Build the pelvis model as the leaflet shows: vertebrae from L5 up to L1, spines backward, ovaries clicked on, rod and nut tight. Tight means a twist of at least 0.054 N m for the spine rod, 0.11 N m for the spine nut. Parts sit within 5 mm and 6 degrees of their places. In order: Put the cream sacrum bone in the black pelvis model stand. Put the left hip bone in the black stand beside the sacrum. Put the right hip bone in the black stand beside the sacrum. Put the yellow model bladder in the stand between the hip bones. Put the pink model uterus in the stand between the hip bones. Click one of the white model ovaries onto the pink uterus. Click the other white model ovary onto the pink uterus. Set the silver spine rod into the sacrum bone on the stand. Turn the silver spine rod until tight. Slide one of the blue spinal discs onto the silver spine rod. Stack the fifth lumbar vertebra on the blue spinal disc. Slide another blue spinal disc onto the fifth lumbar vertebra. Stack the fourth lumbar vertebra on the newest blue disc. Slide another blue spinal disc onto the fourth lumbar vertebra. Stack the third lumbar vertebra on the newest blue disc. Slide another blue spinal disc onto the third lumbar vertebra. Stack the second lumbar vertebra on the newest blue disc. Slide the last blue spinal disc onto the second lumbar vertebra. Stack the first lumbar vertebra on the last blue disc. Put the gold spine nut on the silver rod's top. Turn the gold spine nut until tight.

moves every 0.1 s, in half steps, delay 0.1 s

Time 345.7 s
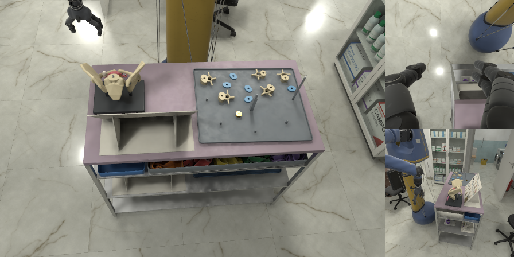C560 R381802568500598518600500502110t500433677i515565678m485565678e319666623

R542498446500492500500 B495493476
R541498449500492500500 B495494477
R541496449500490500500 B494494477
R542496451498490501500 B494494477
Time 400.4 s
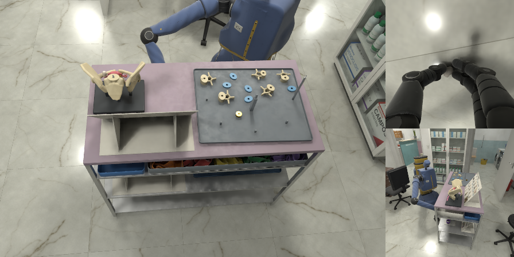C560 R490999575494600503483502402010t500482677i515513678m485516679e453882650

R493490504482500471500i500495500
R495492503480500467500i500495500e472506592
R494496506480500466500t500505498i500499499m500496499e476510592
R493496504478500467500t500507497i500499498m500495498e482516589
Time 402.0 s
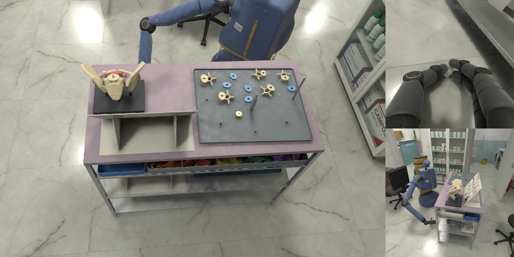C560 R487999576575549455467469411005t500484676i515507677m485516679e450905694

R497504504482502471500
R500502500486502478500
R501502502491500487500
R500502500494500494500
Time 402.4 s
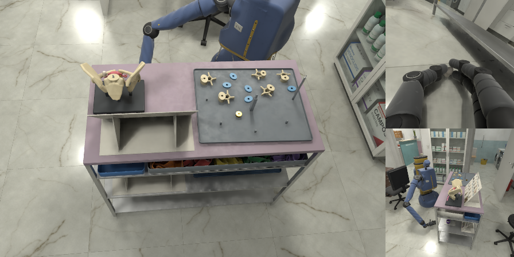C560 R487999577581532451462466414005t500484676i515507677m485515679e454914693

R503506501
R504506500
hold
hold
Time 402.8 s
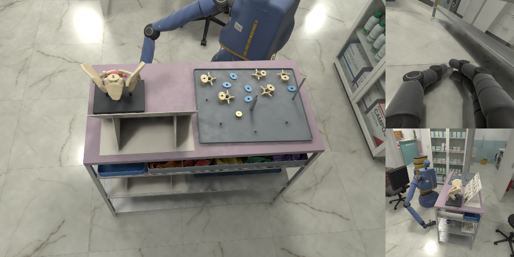C560 R487999577581531451461465415005t500484676i515507677m485515679e455916693

hold
hold
R498498501
R500500500
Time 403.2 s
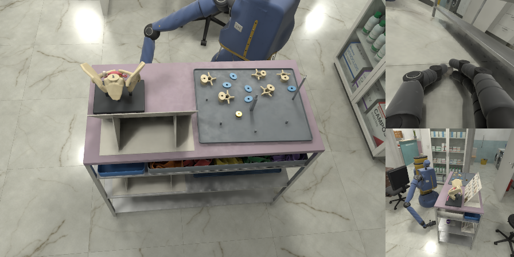C560 R487999577581531451461465415005t500484676i515507677m485515679e455916693

R499502498
hold
Rt500503499m500495498
Rt500501500m500498500
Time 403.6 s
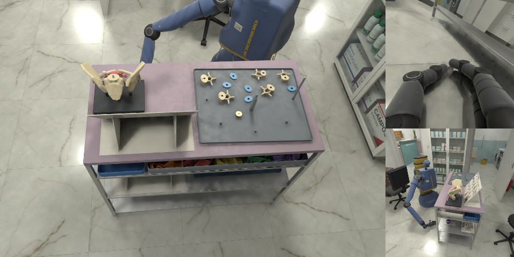C560 R487999577581531451461465415005t500484676i515507677m485515679e455916692

Rt500499500i500501500m500501500
Rt500498500i500503500m500502500
Rt500497500i500504500m500504500
Rt500496500i500505500m500505500
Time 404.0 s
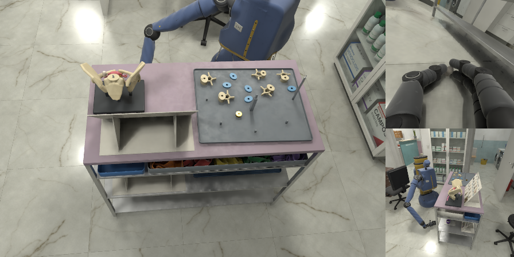C560 R487999577581531451461466415008t500482677i515509677m485517679e455916692

Rt500488500i500516501m500511500
Ri500517501m500510499
Ri500514501m500507499
hold
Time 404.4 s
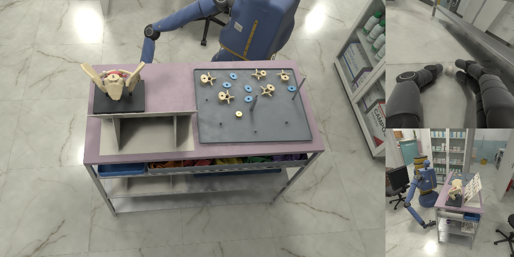C560 R487999577581531451461465415033t500471677i515525678m485528678e455916692

Ri500503500
hold
R500494500
R494488506
R485478510500500504500
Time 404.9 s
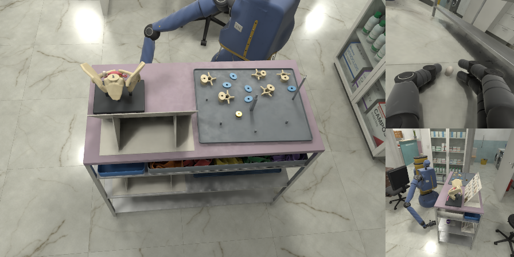C560 R487999577581531451461465415036t500470677i515528678m485529678e455915693

R485468510502498512500e476456510
R491460505503494523500e467434506
R498456496505490536500
R507458492507486548500
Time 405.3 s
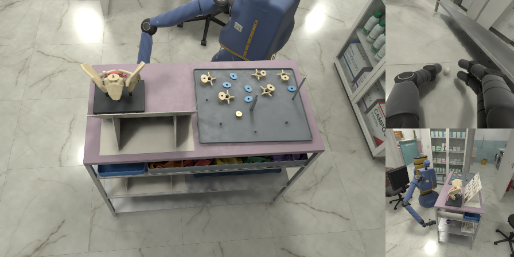C560 R484999578577545454470462413036t500470677i515528678m485529678e448902695

R512462489510480558500e470416486
R516468487514476561500
R518474486516472560500
R518478486518470560500
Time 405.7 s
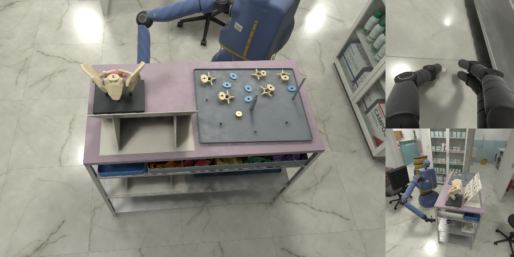C560 R487999576557577469502462408036t500470677i515528678m485529678e443885690

R519484485522468559500
R520486483525466557500e514440364
R517490482529464555500e528446340
R516492483530464552500e543474342
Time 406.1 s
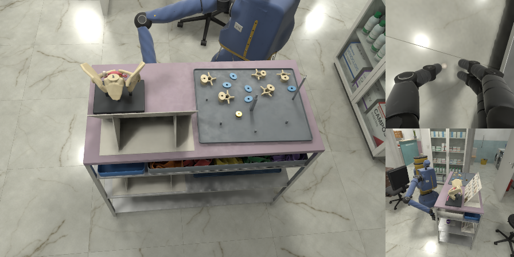C560 R489999574525597493536484408036t500470677i515528678m485529678e445872665

R515498485532466548500e555502351
R514500488531470542500e562516361
R515502490528474535500
R512502493524480528500
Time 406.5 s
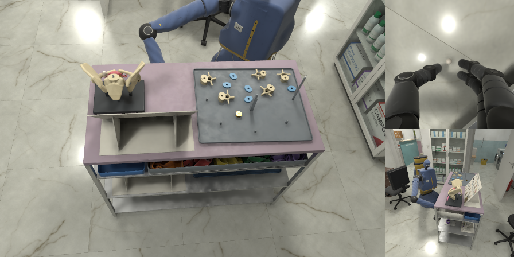C560 R491999572497599513554512417036t500470677i515528678m485529678e453872644

R509500495517486520500
R505502497512492514500
R504500498508496507500
hold
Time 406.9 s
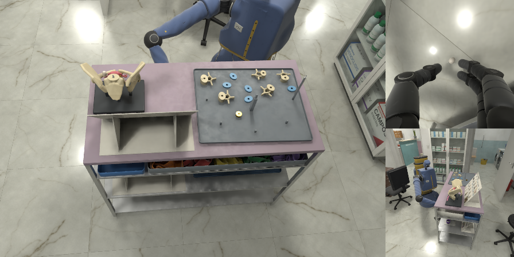C560 R491999572482596523559529425036t500470677i515528678m485529678e464872626

hold
hold
R499510503t500505500i500495500m500495500
R497526504
R492546511
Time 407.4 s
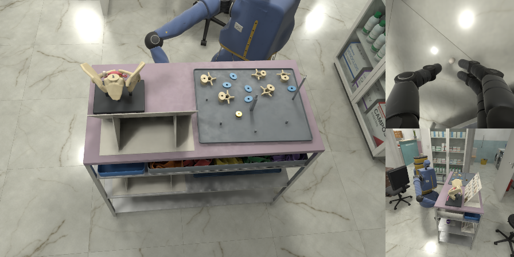C560 R491999571482596522560529425032t500472677i515526678m485527678e464873626

R500502500500500500500t500503499
Rt500504499i500497499m500497499
R501502502t500504499
hold
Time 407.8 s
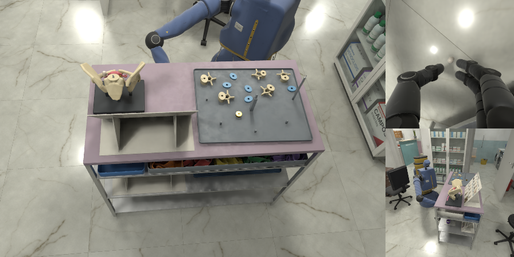C560 R491999571482596522560528425023t500477676i515523678m485523677e464873626

Ri500498500
R501498502t500501500m500499500
R501492506
R500488509m500498500
R499484512
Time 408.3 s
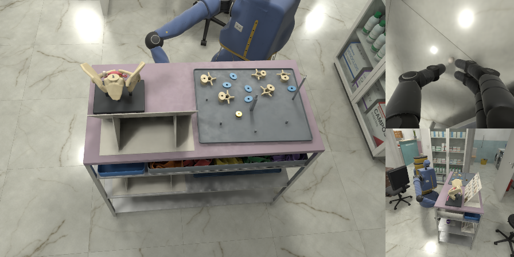C560 R492999571482596522560529425019t500479676i515520677m485521677e464873626

R499484507
hold
hold
hold
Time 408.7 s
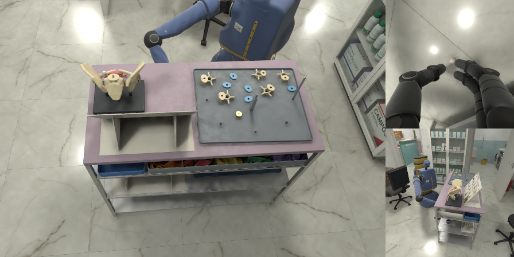C560 R491999572482596522560529425018t500479676i515520677m485520677e463871627

R500496500500496500500t500496501i500503501m500503501
R501496502499488498500
R501498502497478495500
R502500504498468492500
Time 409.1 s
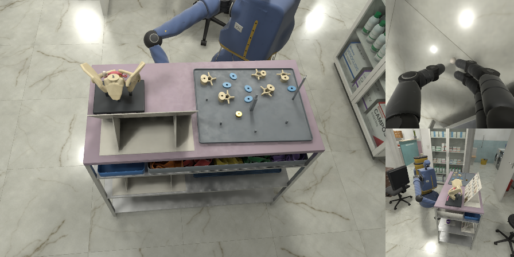C560 R491999573482596521564528429024t500476676i515522678m485522678e462871629

R501500506498456492500
R501500506495446491500e482484525
R500502509495438491500
R500502509495436491500
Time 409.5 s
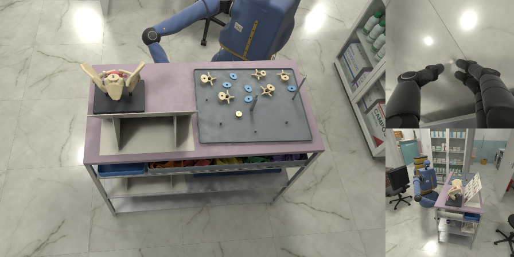C560 R491999574482598512587522455025t500476677i515523678m485523678e458867633

R502500508494434494500e477498542
R500500509494432497500e473508553
R502500508495432498500e476506549
R500500509494434501500e475516559
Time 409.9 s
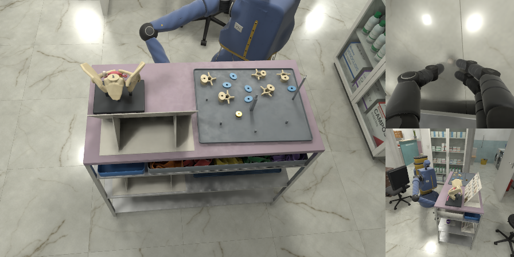C560 R491999575483598500598517502025t500476677i515523678m485523678e453866642

R500502509495434503500e476518558
R500504509493434504500e480508551
R499502507494434506500e482516555
R500502509493434508500
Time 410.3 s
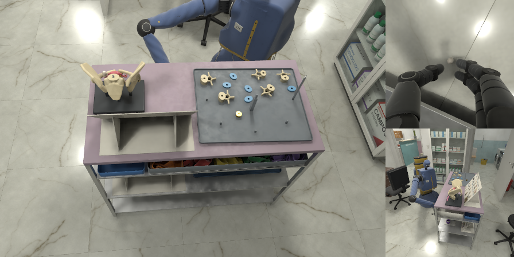C560 R492999576483598489588520543025t500476677i515523678m485523678e450868650

R500504509494442510500e484516551
R501500506496452509500e485524553
R500506504497464506500
R497514499496474505500
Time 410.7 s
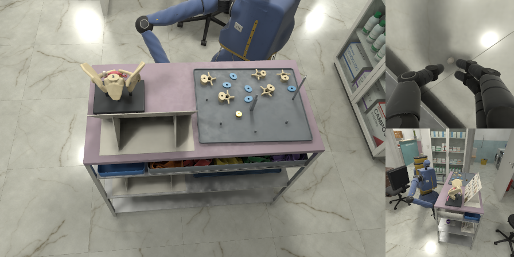C560 R491999577484596478558527577025t500476677i515523678m485523678e446872662

R494528494497486504500
R492540493
R492536493
R494526494
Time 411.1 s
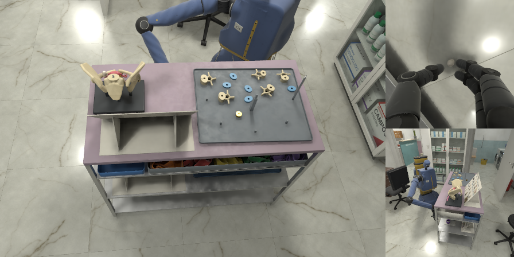C560 R490999576484596476550529581025t500476677i515523678m485523678e447876662

R497516495
R498510496
R498508496
R499506498
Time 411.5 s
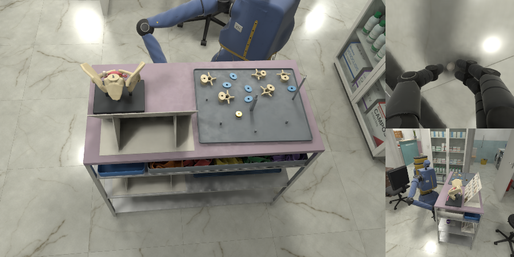C560 R489999575484596476551529581025t500476677i515523678m485523678e448879661

R500502500
hold
R500498500
hold
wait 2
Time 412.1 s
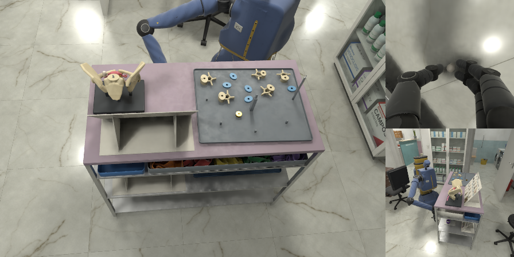C560 R489999574484596476551529581025t500476677i515523678m485523678e448879661

hold
R501496497
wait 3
Rt500505500i500495500m500495500
hold
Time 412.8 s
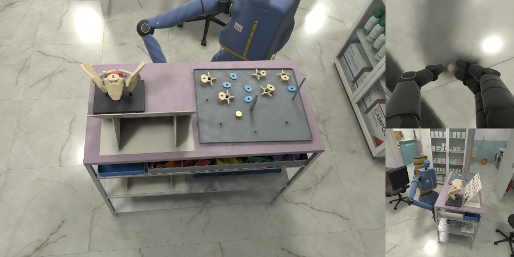C560 R489999574484596476551529581025t500476677i515523678m485523678e448879661

Rt500505500i500494500
Rt500505500i500494500m500495500
Rt500505500i500494500m500495500
Rt500505500i500494500m500495500
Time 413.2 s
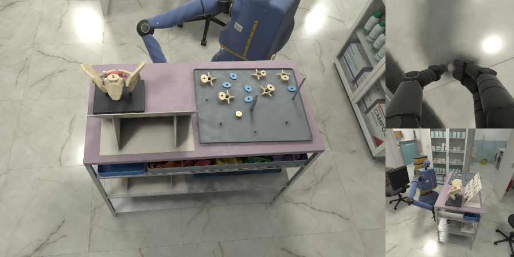C560 R489999574484596476551529581010t500483677i515515678m485516678e448879661

Rt500501500i500498500m500495500
Ri500500499m500495500
Rt500503499i500497499m500499500
Rt500507498i500495498m500499499
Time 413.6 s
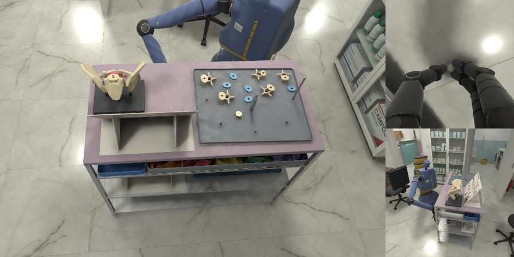C560 R489999574484596476551529581008t500483677i515514678m485512679e448879661

Rt500506498
Rm500498499
hold
R500494500i500497499
